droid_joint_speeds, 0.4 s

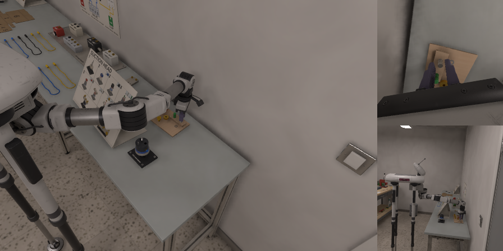R joints 66 98 -104 73 -78 80 80, 775 -317 57, 0 0 -100, -96 -26 0, 23. Torso joints 676. Base. Camera -53 -735 935, 64 29 -71, 50 -86 10

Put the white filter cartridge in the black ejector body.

[0.00, -0.01, -0.01, -0.01, -0.01, -0.01, 0.00, 1.00, 0.000, 0.000, 0.000, 0.000]
